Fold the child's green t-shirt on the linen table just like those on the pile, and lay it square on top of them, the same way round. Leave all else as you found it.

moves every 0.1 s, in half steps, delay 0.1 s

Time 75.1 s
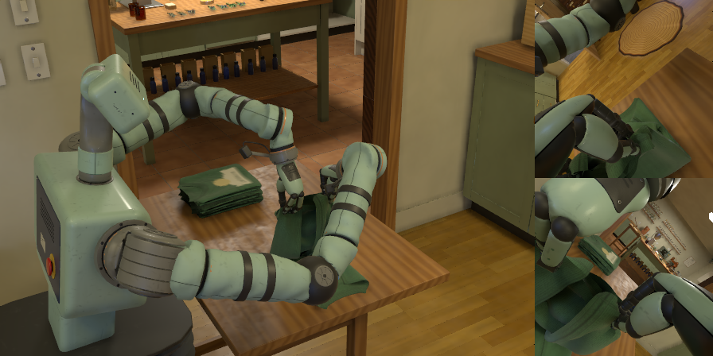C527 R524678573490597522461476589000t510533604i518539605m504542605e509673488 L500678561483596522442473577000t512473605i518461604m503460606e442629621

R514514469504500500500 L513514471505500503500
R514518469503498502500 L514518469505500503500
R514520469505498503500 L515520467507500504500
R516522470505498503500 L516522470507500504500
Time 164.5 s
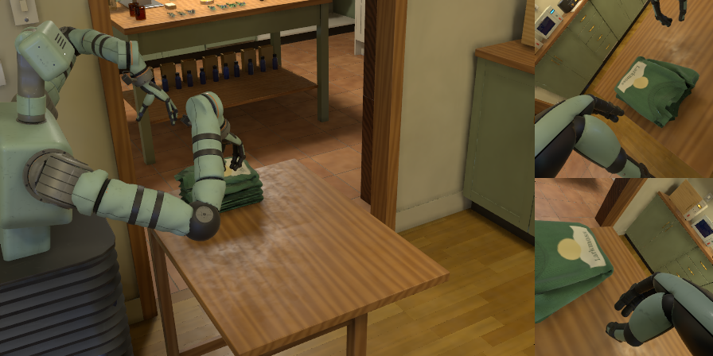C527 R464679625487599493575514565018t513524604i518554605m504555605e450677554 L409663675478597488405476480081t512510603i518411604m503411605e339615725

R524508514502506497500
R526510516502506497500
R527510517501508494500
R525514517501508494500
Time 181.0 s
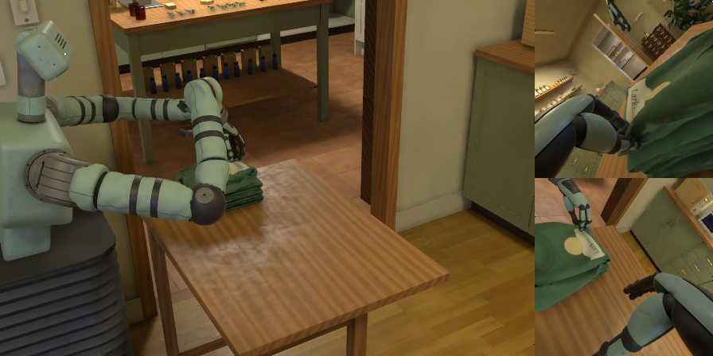C527 R460668617481598490573521565080t513490603i518589604m503590605e454661545 L459702687531591471434542562003t513467605i517452606m504452605e359669722

L497494501t500510499i501494499m500493500
L497494501t500504500i500498499m500498500
Lt500501500
Lt500499500i500501500
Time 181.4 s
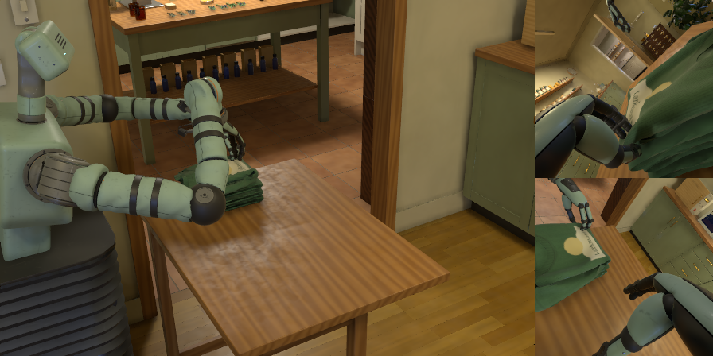C527 R460668617481598490573521565080t513490603i518589604m503590605e454661545 L459702688531591471434542562019t513476604i518445605m504445605e359669722

Lm500501500
Lt500498500i500499500
Lt501492498i500503499m500502499
Lt501487496i500507498m500504498
Lt501486495i499509497m500505498
Lt501491497i499506498m500503499
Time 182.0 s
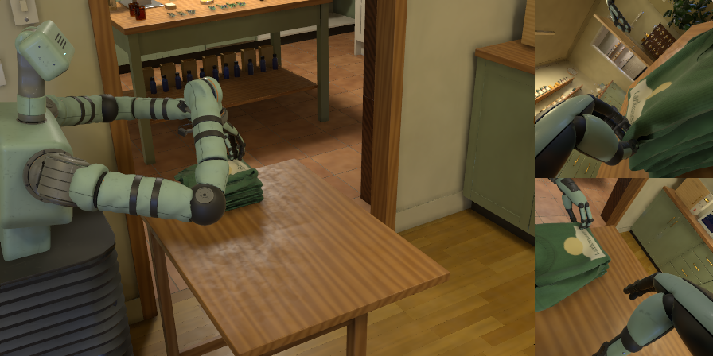C527 R460668617481598490573521565080t513490603i518589604m503590605e454661545 L459702688531591471434542562004t513466601i518450604m504449604e359669722

Lt500496499i500503499
Lt500499500i500501500m500501500
Lt500501501m500500501
Li500500501
Lt500502501
Lt500502501
Lt500502501i500499500
Lt500502501
hold
Lt500501500
Lt500501500
L497496501
L493492503t500503501i500498501m500498501
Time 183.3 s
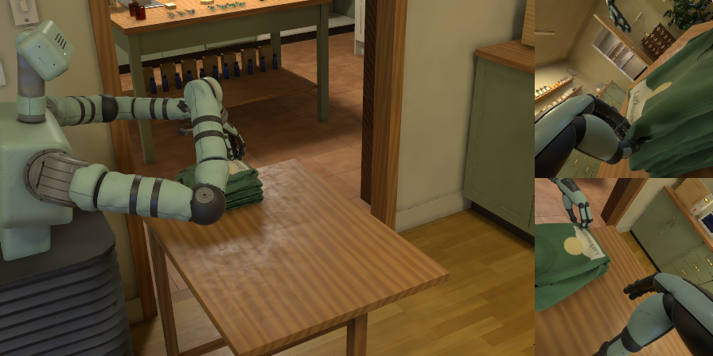C527 R460668617481598490573521565080t513489603i518589604m503590605e454661545 L459702688531591471434542562009t513470604i517448605m504449605e359669722

L491488506t500507501i500495501m500494501
L490484508t500509500i500494500m500493500
L490482508502500501500t500507500i500495500m500494500
L491480506502498501500
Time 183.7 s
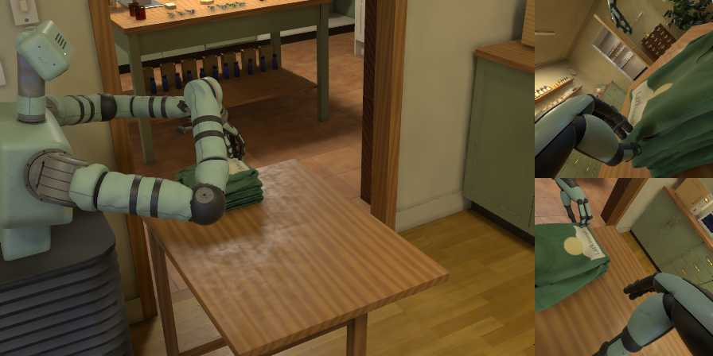C527 R460668617481598490573521565080t513489603i518589604m503590605e454661545 L457700690531591471434542562019t513476605i517444605m504444605e357668723

L491480504501496503500
L491478504502496504500
L492478502503496502500
L494480499502496501500
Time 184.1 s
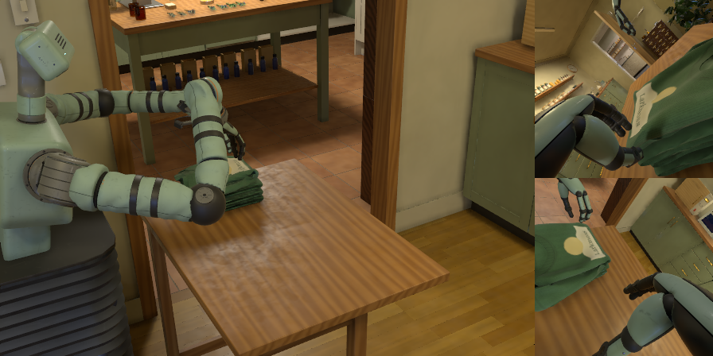C527 R460668617481598490573521565080t513490603i518589604m503590605e454661545 L456696691530592473432540561026t513480604i517442605m504441605e356665725

L494484499502496501500
L496490500
hold
hold
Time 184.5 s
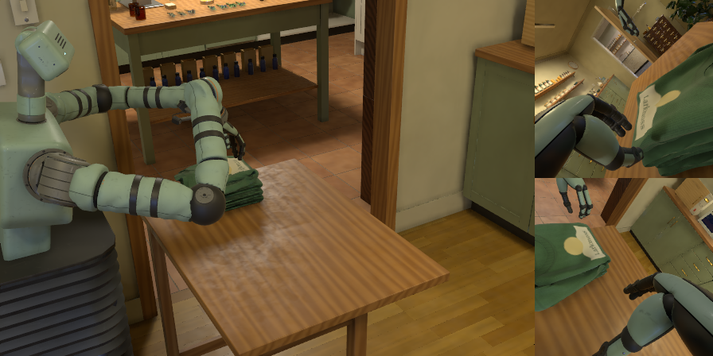C527 R460668617481598490573521565080t513490603i518589604m503590605e454661545 L455693692530592475430539560026t513480604i517442605m504441605e354662726

L498496496
L495490497501496503500t500506500i500494500m500494500
L490484497503490507500t500512500i500488500m500489500
L490480494505488508500t500516500i500484500m500484500
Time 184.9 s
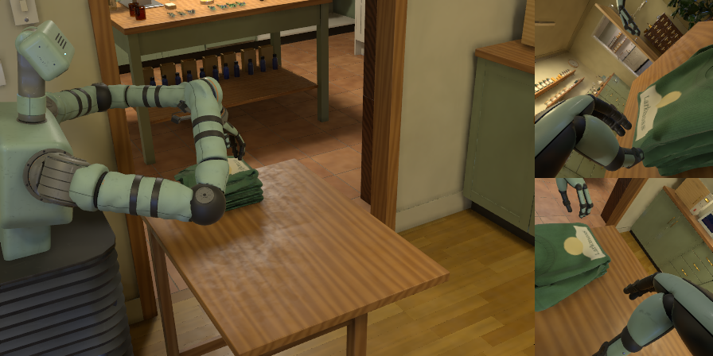C527 R460668618481598490573521565080t513490603i518589604m503590605e454661545 L454692691529593477427537557036t513485605i518436606m504436605e354659727

L488478493502488508500t500518500i500483500m500483500
L485476493504488509500t500518500i500482500m500482500e496458507
L484476492504486509500t500516498m500485499
L482474491504484509500i500491498
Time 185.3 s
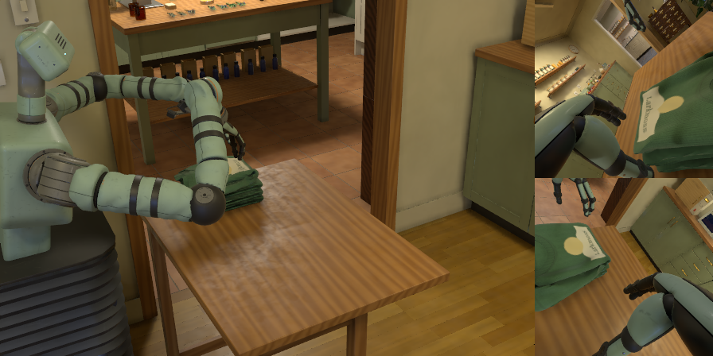C527 R460668617481598490573521565080t513489603i518589604m503590605e454661545 L452688691525595482420531552074t513504605i518417605m504417606e352653728

L479474492505484510500i500496499
L477474491505484510500m500498500
L477472491505482510500
L476472490506482513500
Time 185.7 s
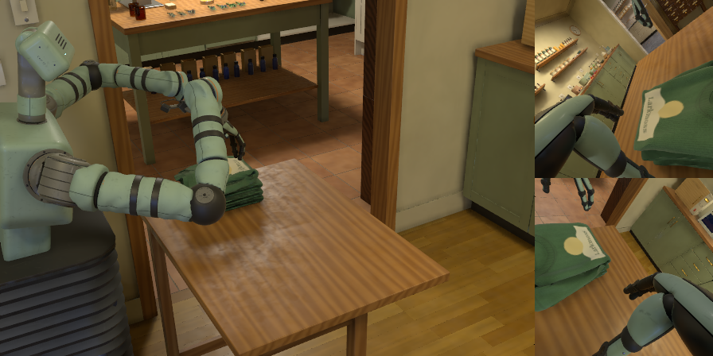C527 R460668617481598490573521565080t513489603i518589604m503590605e455661545 L447683689519598489411522540081t512511603i518411604m503410605e349641729

L475474487506482513500
L474474489504482512500
L472472488504482512500
L471472487506480513500
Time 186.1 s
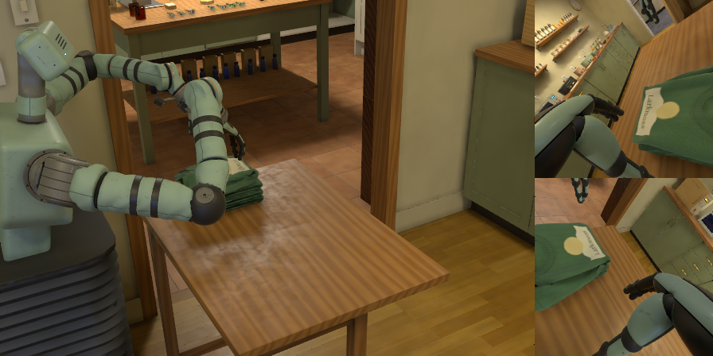C527 R460668617481598490573521565080t513489603i518589604m503590605e455661545 L441678687511599495405512528081t513511603i518411604m503410605e348634729

L469474486506480513500
L468476488502482513500
L468476488499482513500
L466478486498482515500
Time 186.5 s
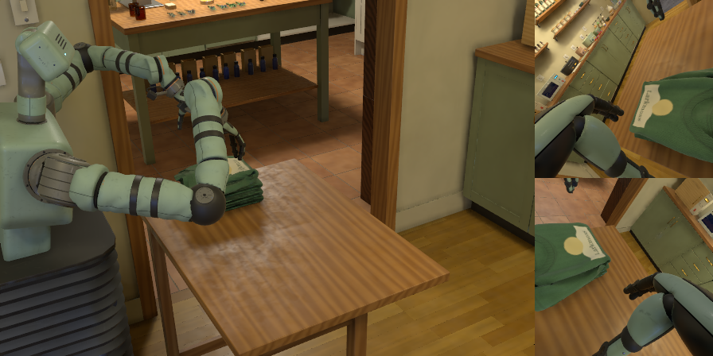C527 R460668617481598490573521565080t513489603i518589604m503590605e455661545 L434673685502600498401502513081t513511603i518411604m503410605e347628728

L464478485496482514500
L464478485496482514500
L462480486496484514500
L462482486497484512500
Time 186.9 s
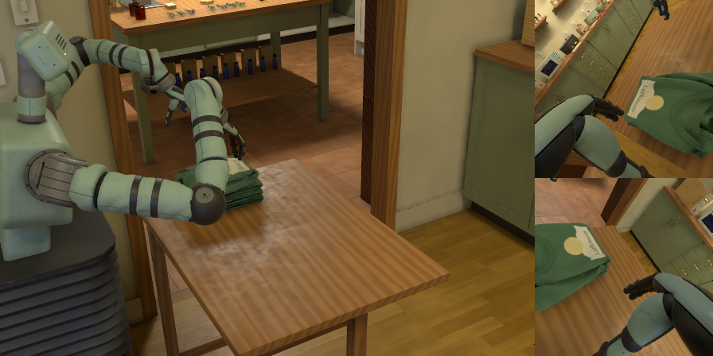C527 R460668617481598490573521565080t513489603i518589604m503590605e455661545 L426669682492600495400492500081t513511603i518411604m503410605e345622727

L462482486497484512500
L464482485497486512500
L466484486497486512500
L465486488498486511500
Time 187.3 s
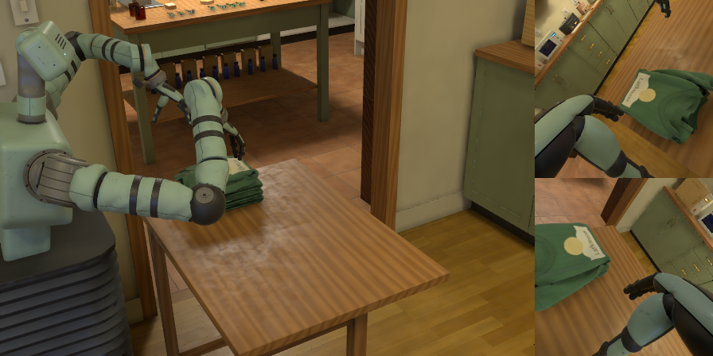C527 R460668617481598490573521565080t513489603i518589604m503590605e455661545 L418666679484598491402483488081t513511603i518411604m503410605e343618726

L467486489498488511500
L471488487498490508500
L474490489498490508500
L483492494
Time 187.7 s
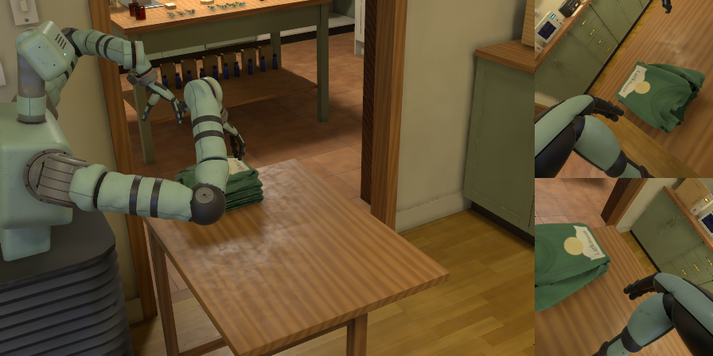C527 R460668617481598490573521565080t513489603i518589604m503590605e455661545 L411664676478597488405476480081t513511603i518411604m503410605e340616725

hold
hold
hold
hold
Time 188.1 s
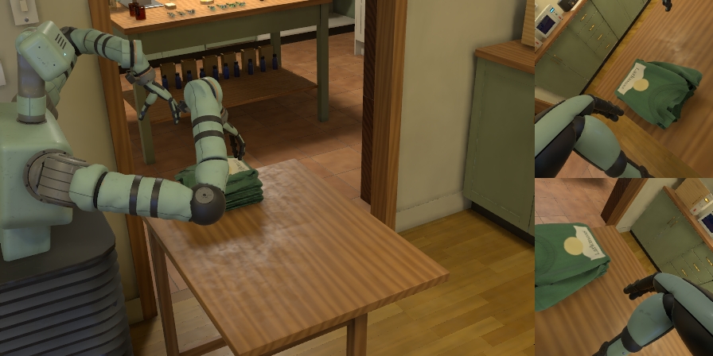C527 R460668617481598490573521565080t513489603i518589604m503590605e455662545 L411663676478597488405475480081t513511603i518411604m503410605e340615725

hold
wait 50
R495498504503494499500t500509501i500495501m500495500
R492498509505490496500t500515501i500490501m500489500
R491500511506488494500t500515501i500487501m500488500e493532519
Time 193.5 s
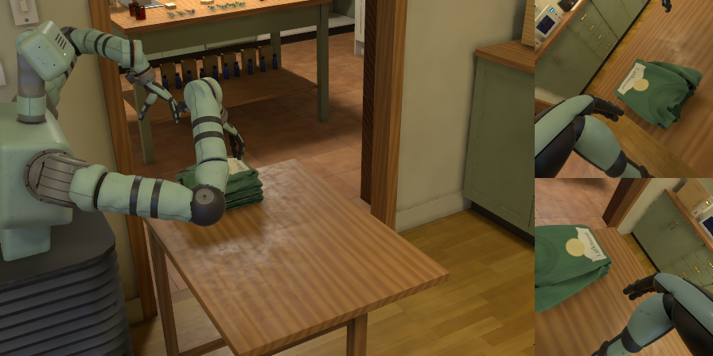C527 R460669618482598490571520568079t513494604i518585605m503587605e454662545 L411663676478597488405475480081t513511603i518411604m503410605e340615725

R490502513508486495500t500512500i500489500m500488500e491538523
R490502513508484495500t500512500i500489500m500488500e489538522
R491504515506484494500t500513500i500490500m500488500
R490506517509482494500t500506500i500489500m500488500
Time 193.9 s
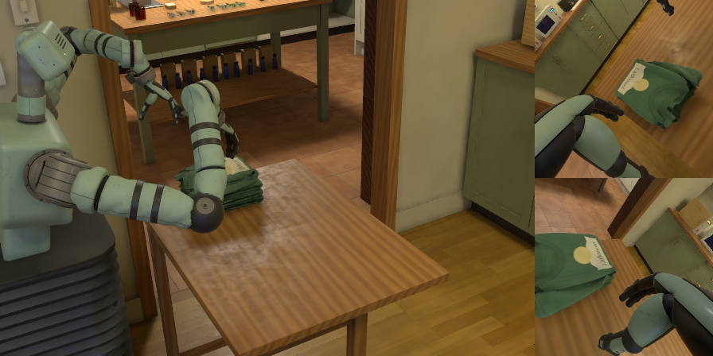C527 R458670622487599494562513577044t513513605i518569606m504570605e452671550 L411663676478597488405476480081t513511603i518411604m503410605e340615725

R488508516509482494500t500504500i500496500m500495500
R488508516509480494500t500503500i500495500m500495500
R490510517509480494500t501508499i500494499m500497499
R490512517510480492500t500501500i500497500m500498500e472552535
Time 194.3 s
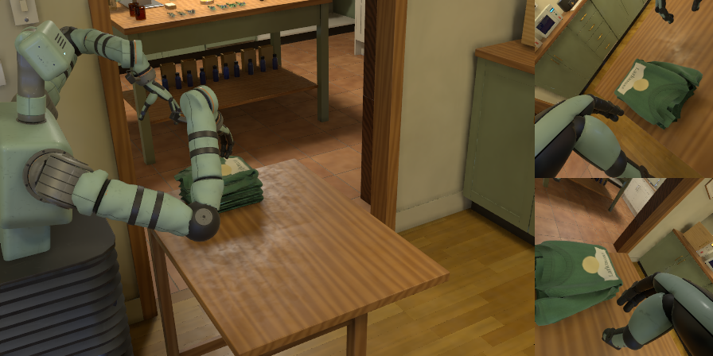C527 R456672626492600499552505585033t513517605i518563606m504563605e450677554 L411663676478597488405475480081t513511603i518411604m503410605e340615725

R489512519510480492500t500505499i500495499m500497499
R489514519510478492500t500498500i500501500m500499500
R490514517510478492500t500498500
R490514517510478492500
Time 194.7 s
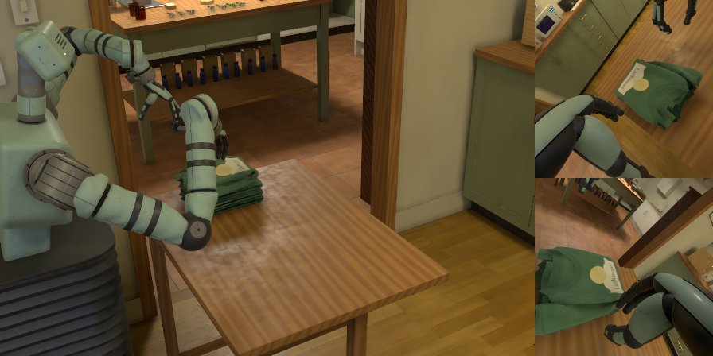C527 R454676631498600506535495593028t513519604i518559605m504560605e442690562 L411663676478597488405475480081t513511603i518411604m503410605e340615725

R490516517510478492500e460542532 L499498497
R490518517512480496500
R490518517514480497500
R491518515514480497500
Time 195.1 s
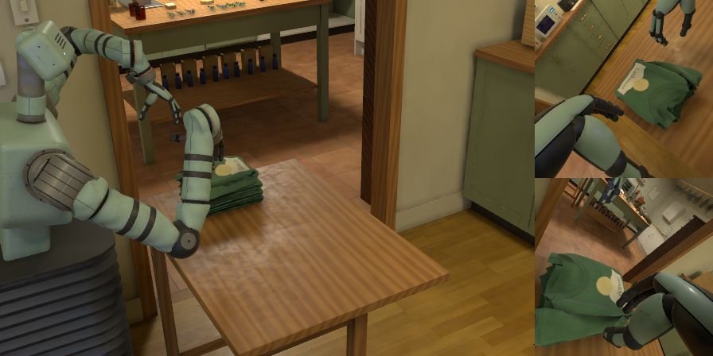C527 R453680636500599515519485597029t513518604i518560605m504560605e433699567 L411663676478597488405475480081t513511603i518411604m503410605e340615725

R493520515511482497500e471526508
R494522513511482497500e483520494
R494522513513482498500e488516486
R494522513512482500500e489514484
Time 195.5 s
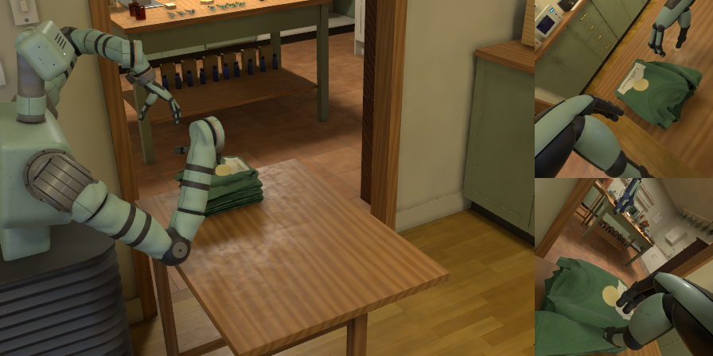C527 R451685639500597523507477597030t513518604i518560605m504560605e429703567 L411663676478597488405475480081t513511603i518411604m503410605e340615725

R494524510510484499500e484516492
R494522510511486497500e483516497
R494520510510486499500e486514496
R495516509510488499500e491508495
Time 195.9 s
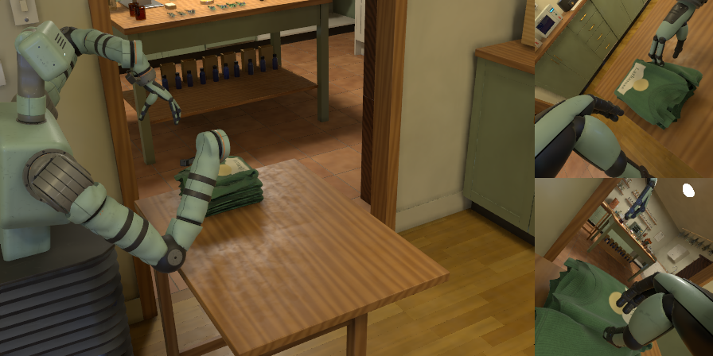C527 R450690642497595530495470595030t513518604i518560605m504560605e426706565 L411663676478597488405475480081t513511603i518411604m503410605e340615725

R497514505507490500500e492506493
R499508502503494499500e498502496
hold
R498498499
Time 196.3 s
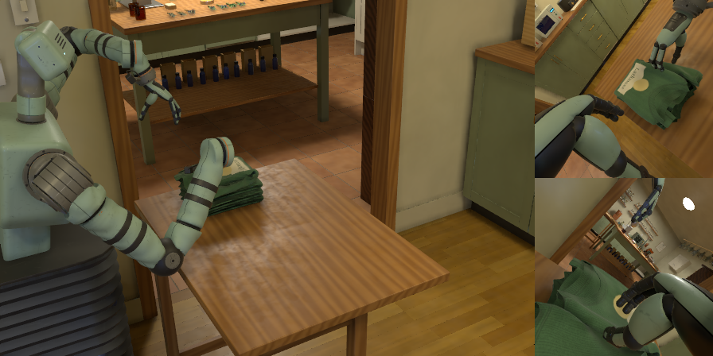C527 R450693644496594534489466593030t513518604i518560605m504560605e425708564 L411663676478597488405476480081t513511603i518411604m503410605e340615725

hold
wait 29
Re507496492
Re529482464
Re550468441
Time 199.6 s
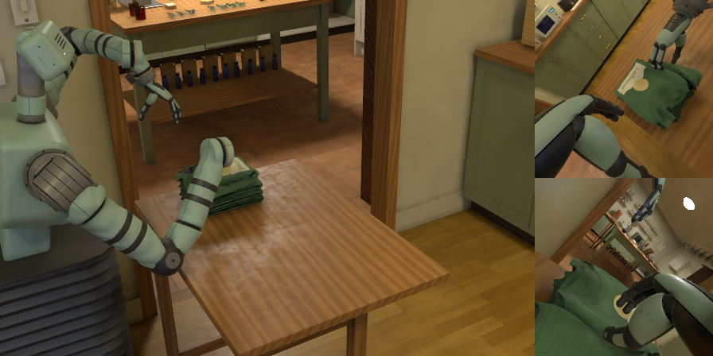C527 R450693644496594533489466593030t513518604i518560605m504560605e425707563 L411663676478597488405475480081t513511603i518411604m503410605e340615725

Re555456435
R499496497502498501500e554448437
Re551440442
Re545436448
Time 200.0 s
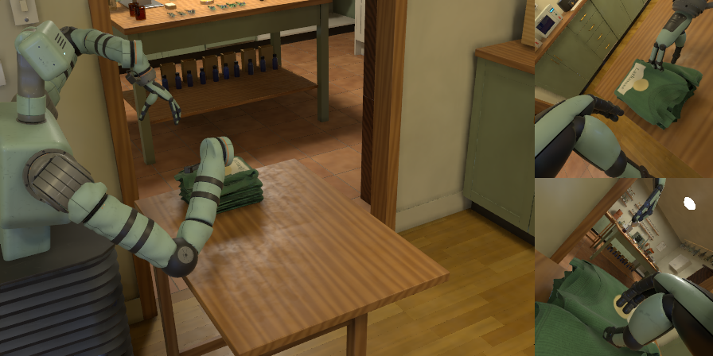C527 R450693644496594533488466593030t513518604i518560605m504560605e437698550 L411663676478597488405475480081t513511603i518411604m503410605e340615725

R499498497e531452465
Re513480487
hold
hold
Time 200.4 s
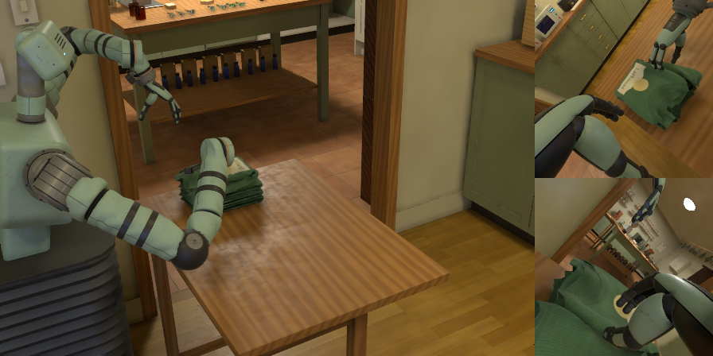C527 R450693644495594534488466593030t513518604i518560605m504560605e443688542 L411663676478597488405475480081t513511603i518411604m503410605e340615725

hold
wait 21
R497500498
R496504500
R496508500500502500500
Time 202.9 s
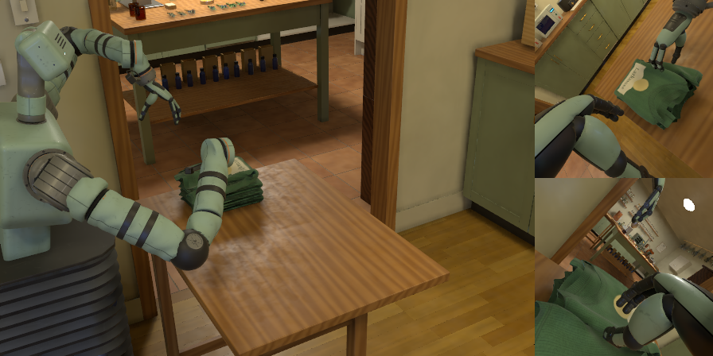C527 R450694644495594534488466593030t513518604i518560605m504560605e443689542 L411663676478597488405475480081t513511603i518411604m503410605e340615725

R496510500
R496512500
R496512500
R496512500
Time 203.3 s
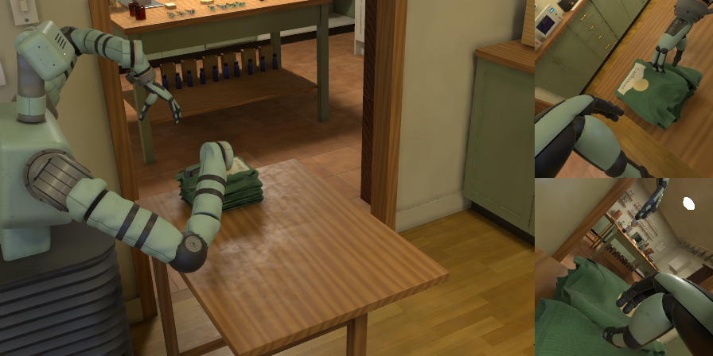C527 R449697644496594534489466593030t513518604i518560605m504560605e442691542 L411663676478597488405475480081t513511603i518411604m503410605e340615725

R496512500
R495510501
R495510501
R497508501
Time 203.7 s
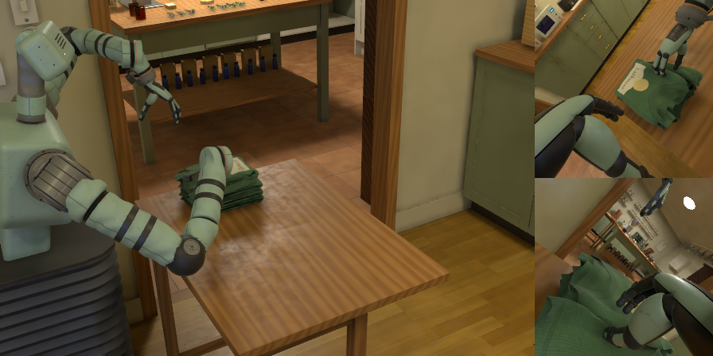C527 R449700645496594534489466593030t513518604i518560605m504560605e441693542 L411663676478597488405475480081t513511603i518411604m503410605e340615725

R497506501
hold
hold
hold
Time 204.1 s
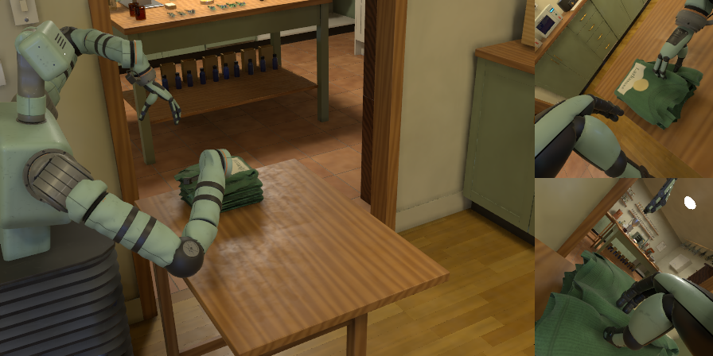C527 R448702645496594534489466593030t513518605i518560605m504560605e440693542 L411663676478597488405475480081t513511603i518411604m503410605e340615725

hold
hold
hold
hold
hold
hold
hold
Rt500500501
hold
hold
hold
hold
Rt500500499
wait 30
Rt500501500i500499500m500499500
Rt500504500i500495500m500496500
hold
Rt500504500i500495500m500496500
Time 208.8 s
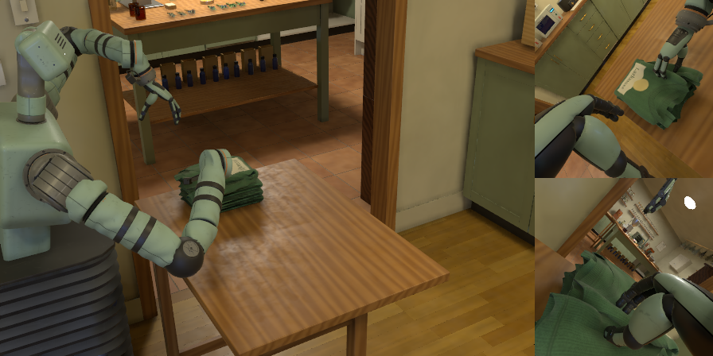C527 R448702645496594534489466593024t513521604i518557605m504557605e440693542 L411663676478597488405475480081t513511603i518411604m503410605e340615725

Rt500504500i500495500m500496500
Ri500495500m500496500
Rt500503500i500495500m500495500
Rt500504500i500495500m500495500
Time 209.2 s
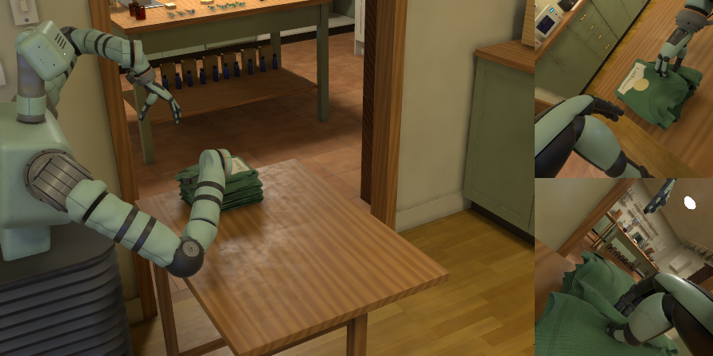C527 R448702645496594534489466593016t513524604i518552605m504554605e440693542 L411663676478597488405475480081t513511603i518411604m503410605e340615725

Ri500495500m500495500
Rt500504500i500495500m500495500
Rt500504500i500494500m500495500
Rt500504500i500494500m500495500
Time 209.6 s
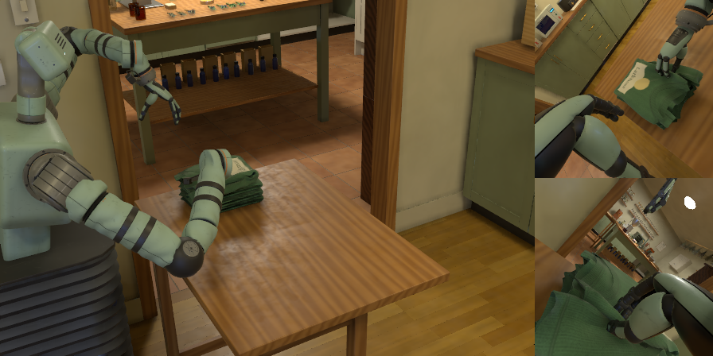C527 R448702645496594534489466593006t513528604i518546606m504547606e440693542 L411663676478597488405475480081t513511603i518411604m503410605e340615725

Rt500505500i500493499m500495500
Rt500505500i500493498m500494500
Rt500507499m500494499
Rm500497498
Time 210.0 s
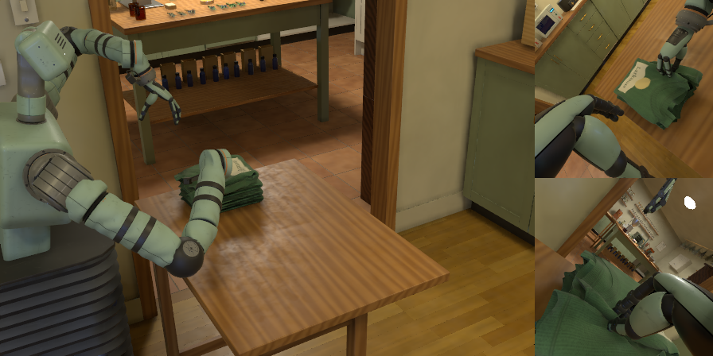C527 R448701645496594534489466593001t513529605i519542606m504544606e440693542 L411663676478597488405475480081t513511603i518411604m503410605e340615725

Rt502523491i497485493m501491495
Rt504535482i496477487m501487492
Rt506540476i495473483m501484490
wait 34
R498494499
R498490499
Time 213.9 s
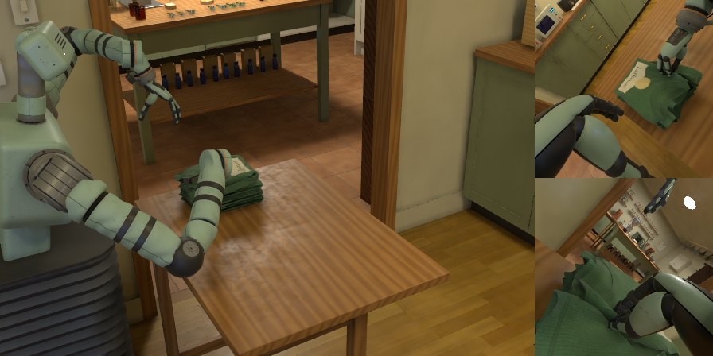C527 R448701645496594534489466593000t512530605i518542606m503544607e440693542 L411663676478597488405475480081t513511603i518411604m503410605e340615725

R499488497501500498500
R499488497
R499490497
R499490497
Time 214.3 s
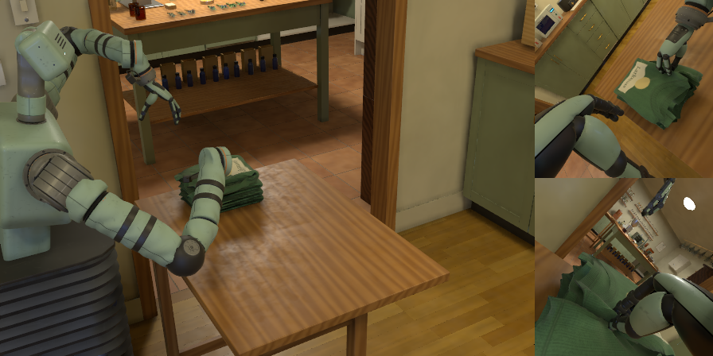C527 R449700645496594534489466593000t512530605i518542606m503544607e441692542 L411663676478597488405475480081t513511603i518411604m503410605e340615725

R501490498
R502492497
R504494493
R505494491
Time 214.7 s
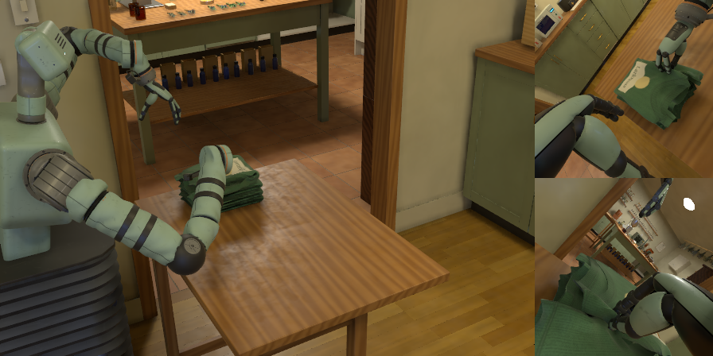C527 R449698644496594534489466593000t512530605i518542606m503544607e441691542 L411663676478597488405475480081t513511603i518411604m503410605e340615725

R505496491
R504496493
hold
hold
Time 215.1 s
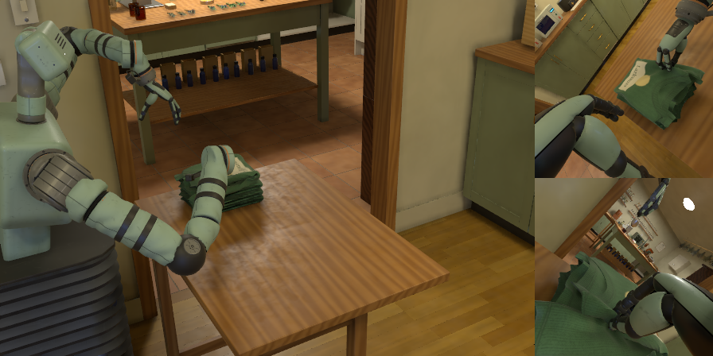C527 R451698643496594534489466593000t512530605i518542606m503544607e442691540 L411663676478597488405475480081t513511603i518411604m503410605e340615725

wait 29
R499498497t506539477
Rt504533483i497479488m501488493
R498498496t502515493i499496497m500499496
R498498496t501498499i500510501m500508499
R499498497t500494500i500511500m501509499
R499500497t500492501i499510499m501508500
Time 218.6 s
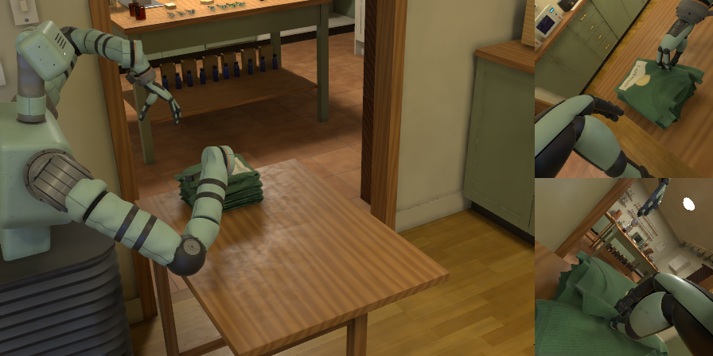C527 R451698643496594534489466593004t513531604i518548606m503549605e441691540 L411663676478597488405475480081t513511603i518411604m503410605e340615725

Ri500505499
R499498497t500498500i500501500m500501500
hold
hold
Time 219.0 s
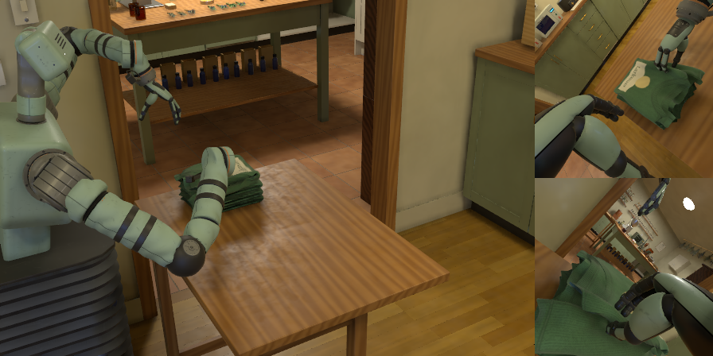C527 R451699642496594534489466593017t512525605i518555605m504555605e441691540 L411663676478597488405475480081t513511603i518411604m503410605e340615725

hold
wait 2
R499494495t500495500i500505500m500505500
R502492489
R501490487
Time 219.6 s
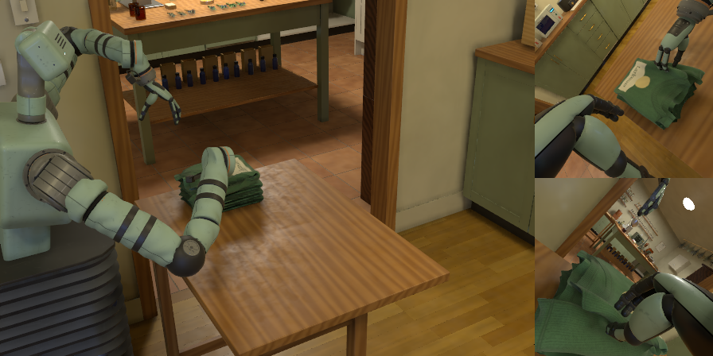C527 R451698641496594534489466593023t512522604i518557606m504557605e441691539 L411663676478597488405475480081t513511603i518411604m503410605e340615725

R501490487499500502500m500501500
R501488487
R500484488497502501500
R500482488496504500500
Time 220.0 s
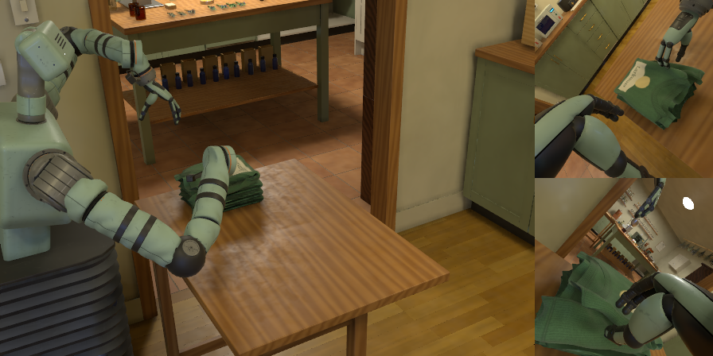C527 R452696639496594534489466593026t512520604i518559606m504559605e442690537 L411663676478597488405475480081t513511603i518411604m503410605e340615725

R501482491496506500500
R500482493496506500500
R500482493497506498500
R500482496498504499500
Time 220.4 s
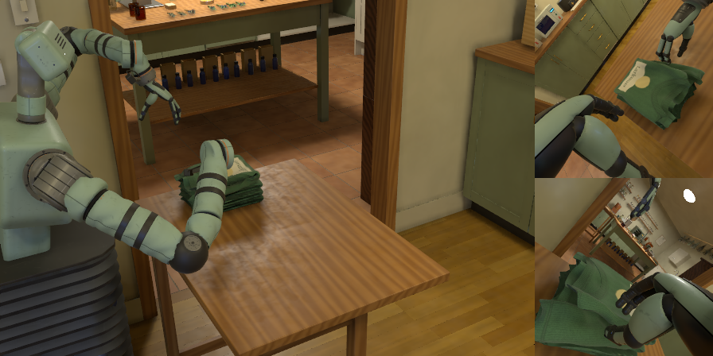C527 R452693637498595530494470595026t512520604i518559606m504559605e444685536 L411663676478597488405475480081t513511603i518411604m503410605e340615725

R499484497497504501500
hold
hold
R498496499
